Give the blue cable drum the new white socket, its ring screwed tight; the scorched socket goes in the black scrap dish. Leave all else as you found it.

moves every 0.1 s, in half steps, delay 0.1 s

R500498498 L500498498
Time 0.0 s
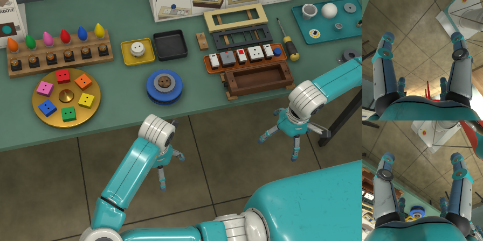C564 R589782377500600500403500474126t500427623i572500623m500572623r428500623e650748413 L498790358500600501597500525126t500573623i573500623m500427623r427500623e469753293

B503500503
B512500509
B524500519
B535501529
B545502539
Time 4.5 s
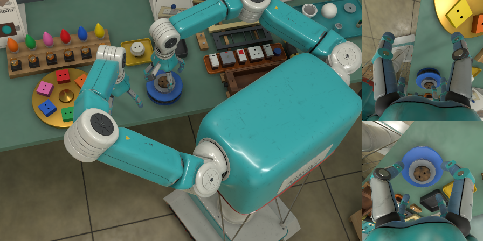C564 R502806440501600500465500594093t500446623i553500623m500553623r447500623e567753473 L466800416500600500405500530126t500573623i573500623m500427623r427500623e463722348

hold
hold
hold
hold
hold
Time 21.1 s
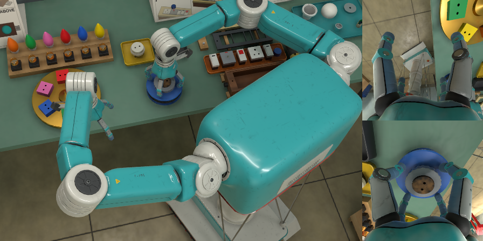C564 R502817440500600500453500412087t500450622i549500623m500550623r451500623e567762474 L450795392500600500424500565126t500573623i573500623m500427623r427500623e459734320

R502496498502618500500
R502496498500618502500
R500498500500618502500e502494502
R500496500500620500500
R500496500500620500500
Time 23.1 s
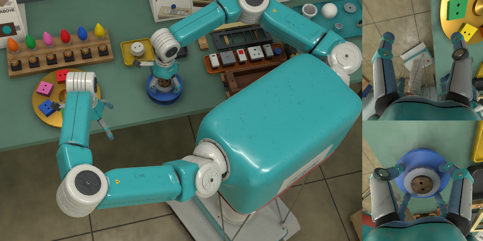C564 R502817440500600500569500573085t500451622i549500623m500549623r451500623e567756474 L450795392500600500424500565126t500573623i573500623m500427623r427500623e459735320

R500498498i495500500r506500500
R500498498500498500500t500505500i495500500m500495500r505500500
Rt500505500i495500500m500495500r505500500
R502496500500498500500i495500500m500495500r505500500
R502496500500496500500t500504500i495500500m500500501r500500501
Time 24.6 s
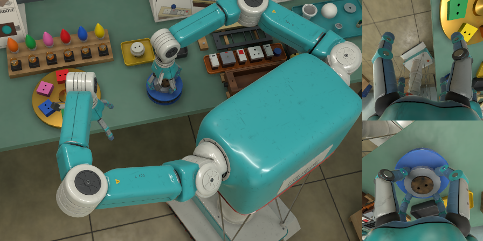C564 R502818440500600500437500578066t500460622i539500622m500540622r460500622e567759474 L450795392500600500424500565126t500573623i573500623m500427623r427500623e459734320

R500500502500380498500
R500500502500380500500e502502502
R500500500500382500500
R500500502500382500500
R500500502500382500500
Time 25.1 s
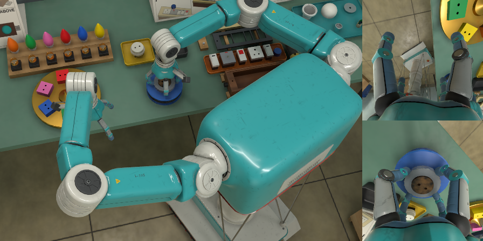C564 R502818440500600500405500468066t500460622i539500622m500540622r460500622e567761474 L450795392500600500424500565126t500573623i573500623m500427623r427500623e459734320

R500500500500382500500
R500500500500380500500e500500500
R498500500500380498500
R498500500500382500500
R500500500500380500500
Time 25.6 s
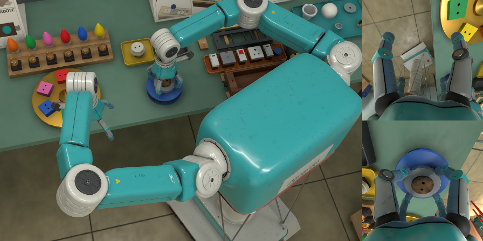C564 R502817440500600500475500403066t500460622i539500622m500540622r460500622e567762474 L450795392500600500424500565126t500573623i573500623m500427623r427500623e459734320

R500500500500380500500
R498500500500382500500e498500498
R500500500500382500500
R500500500500380500500
R500500500500380500500
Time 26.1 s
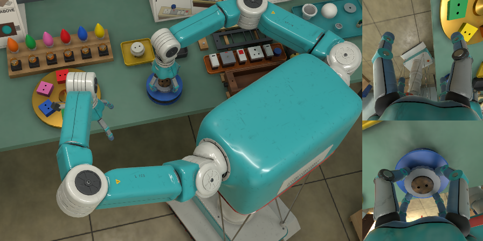C564 R502817440500600500575500434066t500461622i539500622m500540622r460500622e567763475 L450795392500600500424500565126t500573623i573500623m500427623r427500623e459735320

R500500498500382500500e496502496
R500500498500382498500
R500500498500388498500
R502492498500428500500
R502482498
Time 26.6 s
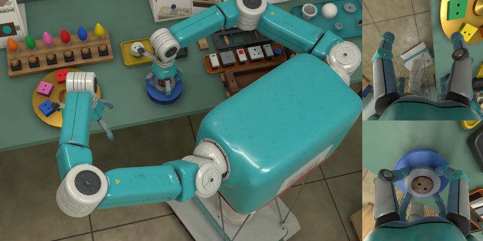C564 R502817440500600500594500535066t500461622i539500622m500540622r460500622e567764474 L450795392500600500424500565126t500573623i573500623m500427623r427500623e459735320

R500468500
R500462498500500500500e498474496
R500468498
R500478500
R502488500
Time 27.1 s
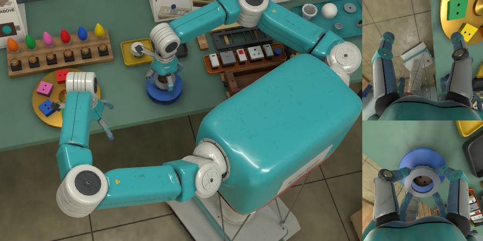C564 R502811440500600500593500537066t500461622i539500622m500540622r460500622e567760474 L450795392500600500424500565126t500573623i573500623m500427623r427500623e459735320

hold
hold
hold
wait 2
Ri455499477r546499477 L500496498
L498494494500498500500
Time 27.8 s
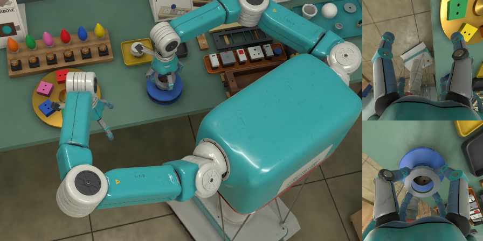C564 R502810440500600500593500536066t500461622i539500622m500540622r460500622e567759474 L450795392500600500424500565126t500573623i573500623m500427623r427500623e459735320

Ri455499477r546499477 L493492490500496502500
Ri455499477r546499477 L491490487500494502500
Ri455499477r546499477 L489490485502492502500e503500486
Ri455499477r546499477 L487490483502490504500e505500482
Ri455499477r546499477 L487490481502490504500e505506480
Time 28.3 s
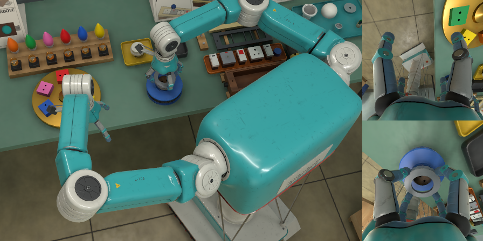C564 R502810440500600500593500536066t500461622i539500622m500540622r460500622e567759474 L447794389499600501421498561126t500573623i573500623m500427623r427500623e459736317

Ri455499477r546499477 L486490477502490502500e504512478
Ri455499477r546499477 L486490477504488500500e502516478
Ri455499477r546499477 L488494479504488500500e502518476
Ri455499477r546499477 L488496479504488500500e500520478
Ri455498477r546498477 L489498481504488500500e498526478
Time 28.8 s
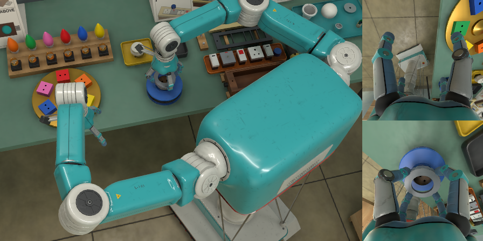C564 R502810440500600500593500536066t500461622i539500622m500540622r460500622e567759474 L443793384498600504415496552126t500573623i573500623m500427623r427500623e460739311

Ri455498477r546498477 L491502483504488498500e497530480
Ri455498477r546498477 L495506488506488496500e495534484
Ri455498477r546498477 L498506496506490494500e491536489
Ri455498477r546498477 L500510500504492494500e488540495
Ri455498477r546498477 L504512506506494494500e486542501
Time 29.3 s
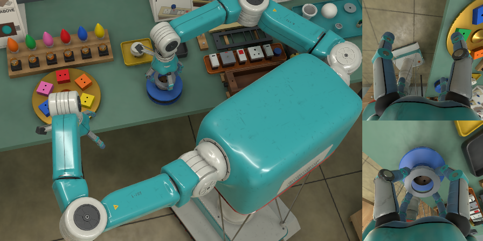C564 R502810440500600500593500536066t500461622i539500622m500540622r460500622e567759474 L442794381501600509410497543126t500573623i573500623m500427623r427500623e459748306

Ri455498477r546498477 L509514513506496494500e484544505
Ri455498477r546498477 L511514519503500492500e481542513
Ri455498477r546498477 L514512527501502492500e478540524
R500496500i455498477r546498477 L518510533502504494500e478536528
Ri455498477r546498477 L523510536502506496500
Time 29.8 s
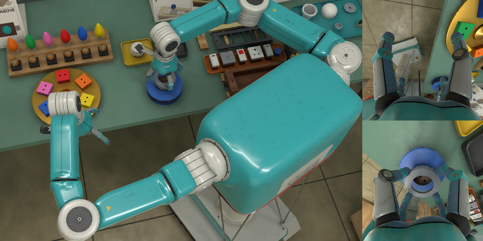C564 R502810440500600500593500536066t500461622i539500622m500540622r460500622e567759474 L444799386508599511409502542126t500573623i573500623m500427623r427500623e454759309

Rt500534486i455498477r546498477 L525506538500508496500
Ri455498477r546498477 L527504542500510496500e477524548
Ri455498477r546498477 L527502544498510498500e477512548
Ri455498477r546498477 L529498542498512500500e482506549
Ri455498477r546498477 L529496540498512502500e484506549
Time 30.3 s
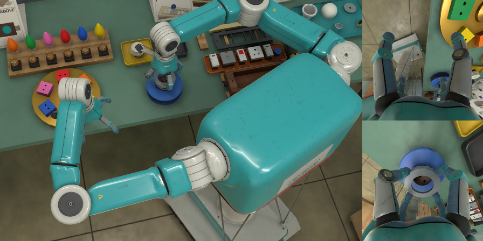C564 R502810440500600500593500536066t500461622i539500622m500540622r460500622e567759474 L451801398511599509413505549126t500573623i573500623m500427623r427500623e448766321

Ri455498477r546498477 L529492540496512504500e484502555
Ri455498477r546498477 L529490536496512506500e488498551
Ri455498477r546498477 L526488532496512506500e490492549
Ri455498477r546498477 L526490528496510506500e493488545
Ri455498477r546498477 L524492526494510506500e493490543
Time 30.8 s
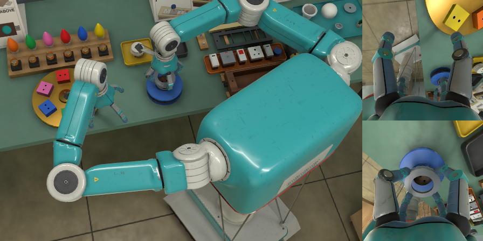C564 R502810440501600500593500536066t500461622i539500622m500540622r460500622e567759474 L459800408507600504420504559126t500573623i573500623m500427623r427500623e444766337

Ri455498477r546498477 L520486523496508506500e497482538
Ri455498477r546498477 L519492517496508506500e496494530
Ri455498477r546498477 L513488515498506506500e498492524
Ri455498477r546498477 L511492511498504504500e500490522
Ri455498477r546498477 L509490507498504504500
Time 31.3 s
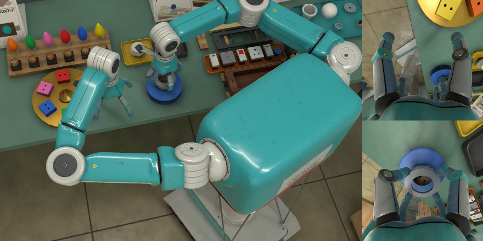C564 R502810440500600500593500536066t500461622i539500622m500540622r460500622e567759474 L463798413502600501423501564126t500573623i573500623m500427623r427500623e443763344

Ri455498477r546498477 L506494502
Ri455498477r546498477
Ri455498477r546498477
Ri455498477r546498477
Ri455498477r546498477 L502496500
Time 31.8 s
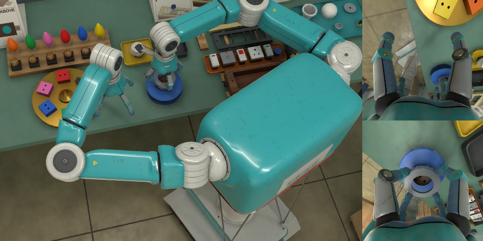C564 R502810440500600500593500536066t500461622i539500622m500540622r460500622e567759474 L464798414500600500424500565126t500573623i573500623m500427623r427500623e443762346

Ri455498477r546498477 Lt500499500i499500500m500501500r501500500
R504484498i455498477r546498477 L508498505t500491500i491500500m500509500r509500500
R508466499i455498477r546498477 L521500512500502500500t500488500i488500500m500512500r512500500
R532462504i455498477r546498477 L540504527500504500500t500489500i489500500m500511500r510500500
R569468507i455498477r546498477 L557508540500506500500t500492499i489500499m500511499r510500499e502490556
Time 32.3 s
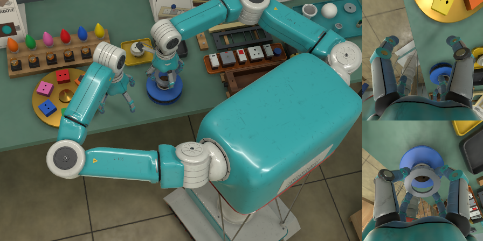C564 R503806440500600500593500536066t500461622i539500622m500540622r460500622e567757474 L467798416500600500425500566112t500563623i563500624m500437624r437500624e443763349

R597480511i455498477r546498477 L572510551500508500500t500494500i489500500m500511500r510500500
R609486512i455497477r546497477 L578510556500510500500t500495500i489500500m500511500r510500500
R613490512i455497477r546497477 L581514558502510500500t500495500i488500500m500512500r511500500
R615490512i455497477r546497477e573492559 L581514558502508500500t500493500i488500500m500512500r511500500
R613490512i455497477r546497477 L578512556500508500500t500492500i488500500m500512500r511500500
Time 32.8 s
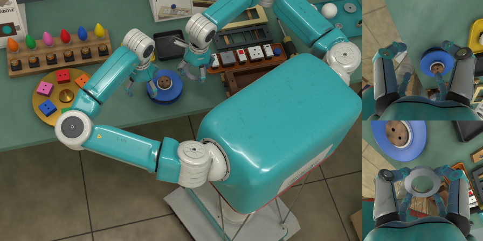C564 R530802444499600500593501537066t500461622i539500622m500540622r460500622e582756491 L486802431500600500431500572086t500553623i547500623m500453623r452500624e446764369

R607492512i455497477r546497477 L572512551500508500500t500491500i495500500m500505500r510500500
R587494510i455497477r546497477 L557512540500506500500t500492500i495500500m500505500r505500500
R561494506i455497477r546497477 L540504529502504500500t500491500r504500500
R534494499i455497477r546497477 L523500514t500496500i492500499m500508499r508500499
R514496499i455497477r546497477 Lt500485496i476500492m500524492r525500492
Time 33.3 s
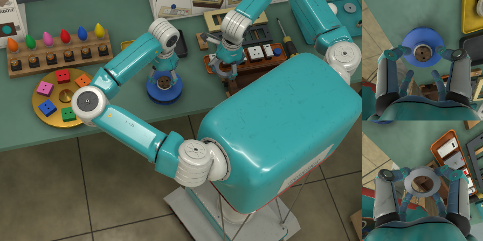C564 R553801446499600500593500536066t500461622i539500622m500540622r460500622e599755502 L502805442500600500435500576064t500540623i537500623m500463623r462500624e454766389

Ri455497477r546497477 Lt500496499i494500499m500506499r506500499
Ri455497477r546497477 L500496498500502500500t500500501i506500501m500494501r493500501
Ri455497477r546497477 Lt500504502
Ri455497477r546497477
Ri455497477r546497477 Li504500501m500496501
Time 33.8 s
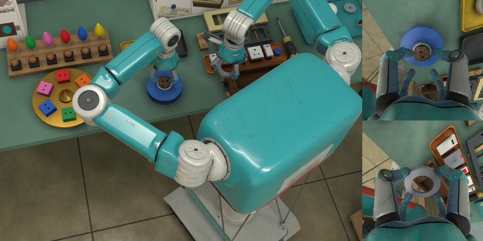C564 R553801447500600500593500536066t500461622i539500622m500540622r460500622e600754502 L502806442500600500435500576056t500536623i534500622m500466622r466500623e454766389

Ri455497477r546497477
Ri455497477r546497477
Ri455497477r546497477 L500506498
Ri455497477r546497477 L500520498
Ri455497477r546497477 L500530496
Ri455497477r546497477 L500536496
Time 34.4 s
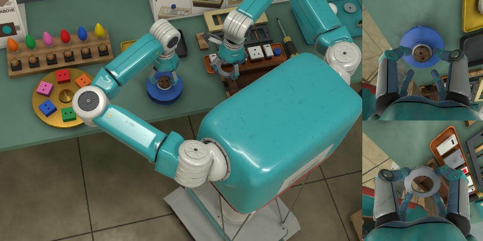C564 R553801447500600500593500536066t500461622i539500622m500540622r460500622e600755502 L502808442500600500435500576059t500536623i536500623m500464623r464500623e454768389

Ri455497477r546497477 L500532498
Ri455497477r546497477 L500524498
Ri455497477r546497477 L502512498
Ri455497477r546497477 L502502498
Ri455497477r546497477 L502498500
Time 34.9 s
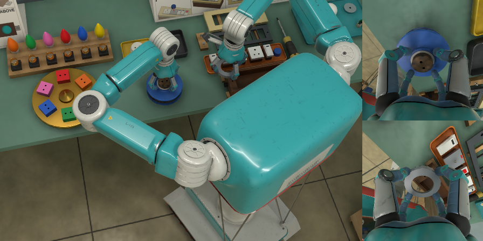C564 R553801447500600500593500537066t500461622i539500622m500540622r460500622e600755502 L502816442500600500435500576059t500536623i536500623m500464623r464500623e454772388

Ri455497477r546497477
Ri455497477r546497477 Lt500499500i499500500m500501500r501500500
Ri455497477r546497477 Lt500495500i495500500m500505500r505500500
Ri455497477r546497477 L502498498t500495500
Ri455497477r546497477 L502498500t500495500i495500500m500505500r505500500
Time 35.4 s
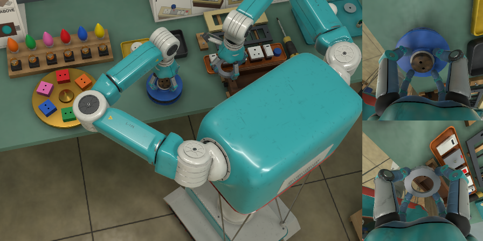C564 R553801447500600500593500536066t500461622i539500622m500540622r460500622e600755502 L502816442500600500435500576056t500535623i535500623m500465623r465500623e454772388

Ri455497477r546497477 Lt500495500i495500500m500505500r505500500
Rt500534485i455497477r546497477 Lt500495500i495500500m500505500r505500500
Ri455497477r546497477 Lt500495500i499500500m500501500r505500500
Ri455497477r546497477 L500490500t500495500m500500499r499500500
Rt500533486i455497477r546497477 L500478500t500493498i489500497m500511497r508500498
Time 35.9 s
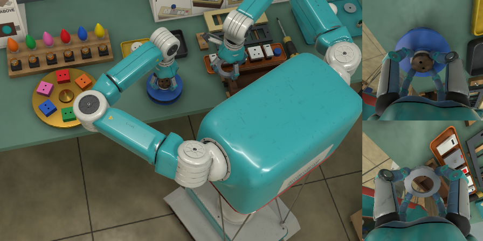C564 R553801446500600500593500536066t500461622i539500622m500540622r460500622e600755502 L502816442500600500435500576045t500527623i531500624m500469624r472500623e454772388

Ri455497477r546497477 L502456500t500494497i488500496m500512496r510500497
Ri455497477r546497477 L502436504t500493497i488500496m500514496r511500496
Rt500534486i455497478r546497477 L505444536500502500500t500492497i488500496m500514496r511500496e514448525
Ri455497478r546497477 L508470580500506500500i487500496m500515495r512500496e534460552
Ri455497477r546497477 L514492611500508500500t500491496i486500495m500517494r513500495
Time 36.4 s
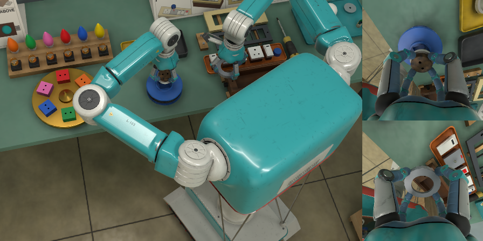C564 R553801446500600500593500537066t500461622i539500622m500540622r460500622e600755502 L502806445500600500436500577039t500523622i527500622m500471623r475500622e455765391

Ri455497477r546497477 L515504623500508500500t500490496i485500495m500518494r515500495
Ri455497478r546497477 L515508621502510500500t500489496i484500494m500519493r516500494
Ri455497478r546497477 L515510617502510500500t500489495i482500493m500520492r517500493
Ri455497478r546497477 L513508599502508502500t500488495i481500493m500522492r518500493
Ri455497478r546497477 L509506570502504502500t500487495i480500492m500523491r519500492
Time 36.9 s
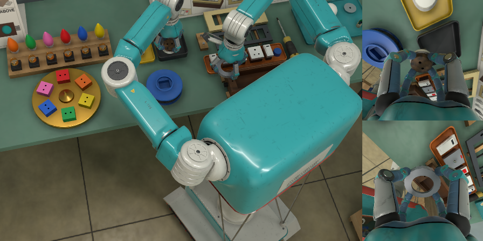C564 R553801447500600500593500536066t500461622i539500622m500540622r460500622e600755502 L506806477501600499442501582038t500523622i526500623m500472623r475500622e475762412

Ri455497478m499455478r546497477 L505502540t500486494i479500491m500524490r521500491
Ri455497478r546497477 L501500516502502500500t500485493i478500490m500525489r522500490
Ri455497478r546497477 Li477500489m500527488r523500489
Ri455497478r546497477 Lt500484492i475500488m500528487r524500488
Ri455497478r546497477 Lt500483491m500529486r525500487
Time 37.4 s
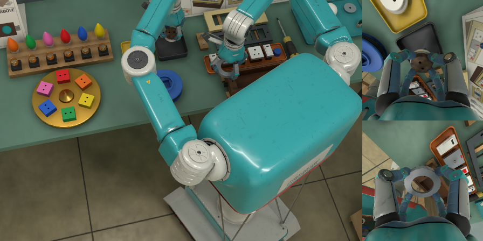C564 R553801447500600500593500536066t500461622i539500622m500540622r460500622e600755502 L507807487500600500444500583038t500523622i526500623m500472623r475500622e485762418

Ri455497478r546497477 L502496498t500482491i473500486m500530485r526500486
Ri455497478r546497477 Li472500486m500531484r527500486
Ri455497478r546497477 L502508498t500481490i471500485m500532483r528500485
Ri455497478r546497477 L502526498t500480490i470500484m500533482r529500484
Ri455497478r546497477 L502544498t500480489i469500483m500534481r530500483
Ri455497478r546497477 L502554498
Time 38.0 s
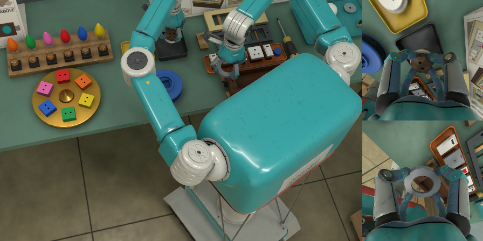C564 R553801447500600500593500536066t500461622i539500622m500540622r460500622e600755502 L507810487500600500444500583037t500522622i526500622m500472623r476500622e484764418

Ri455497478r546497477 L502548498
Ri455497478r546497477 L502534498
Ri455497478r546497477 L500518498
Ri455497478r546497477
Ri455497478r546497477 Lt500477487i465500479m500538477r534500479
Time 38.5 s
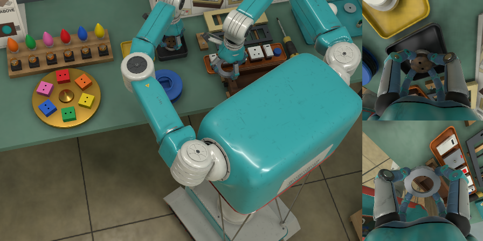C564 R553801446500600500593500536066t500461622i539500622m500540622r460500622e600755502 L507821487500600500444500583037t500522622i526500622m500472623r476500622e484769418

Ri455497478r546497477 Lt500475485i463500476m500540474r537500476
Ri455497478r546497477 Li464500477m500540475r536500476
Ri455497478m499455478r546497477 Lt500487495i480500492m500522492r519500492
Ri455497478m499455478r546497477 Lt500501500i500500501m500500501r500500501
Ri455497478m499455478r546497477 L500502498t500502500i501500500m500499500r499500500
Ri455497478m499455478r546497477 Lt500503500i502500500m500498500r498500500
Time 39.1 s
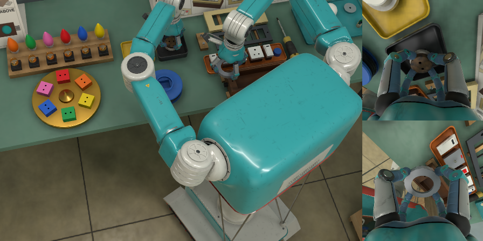C564 R553801446500600500593500536066t500461622i539500622m500540622r460500622e600755502 L507821487500600500444500583040t500524623i527500623m500471623r474500623e484769418

Ri455497478m499455478r546497477 L500486498t500503500i503500500m500497500r497500500
Ri455497478m499455478r546497477 L500458498t500510500i509500500m500492500r491500500
Ri455497478m499455478r546497477 L475446492500502500500i509500500m500492500r491500500
Ri455497478m499455478r546497477 L437450483500506500500t500507500i506500500m500495500r494500500
Ri455496478m499455478r546497477 L404466477500510500500m500499500r497500500
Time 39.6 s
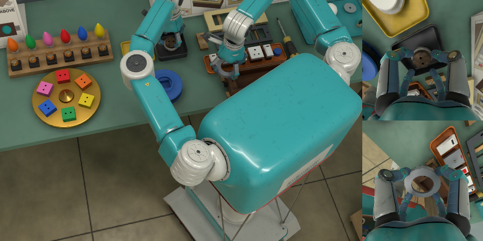C564 R553801447500600500593500537066t500461622i539500622m500540622r460500622e600755502 L505815487500600500445500583055t500533623i534500623m500464623r467500623e483766417

Ri455496478m499455478r546497477 L386482472500514500500m500501500
Ri455496478m499455478r546497477 L398494473500512500500
Ri455496478m499455478r546497477 L426496479500508500500
Ri455496478m499455478r546497477 L459496489
Ri455496478m499455478r546497477 L486496495500502502500
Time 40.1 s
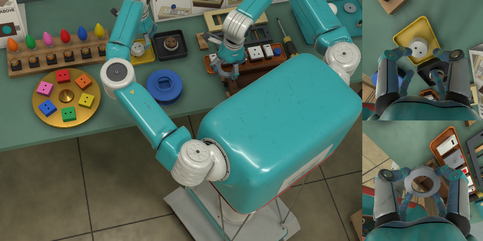C564 R553801446500600500593500536066t500461622i539500622m500540622r460500622e600755502 L480810481501600500453500588059t500535623i536500623m500463623r464500623e470764409

Ri455496478m499455478r546497477 L498498498
Ri455496478m499455478r546496477
Ri455496478m499455478r546496477
Ri455496478m499455478r546496477
Ri455496478m499455478r546496477
Ri455496478m499455478r546496477
Ri455496478m499455478r546496477
Ri455496478m499455478r546496477 L500504498
Ri455496478m499455478r546496477 L498518496
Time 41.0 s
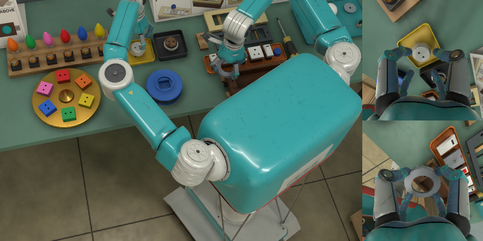C564 R553801447500600500593500536066t500461622i539500622m500540622r460500622e600755502 L478810480500600500454500589059t500535623i536500623m500463623r464500623e470764408

Ri455496478m499455478r546496477 L498530494
Ri455496478m499455478r546496477 L498534494
Ri455496478m499455478r546496477 L500528496
Ri455496478m499455478r546496477 L502522498
Ri455496478m499455478r546496477 L502514500
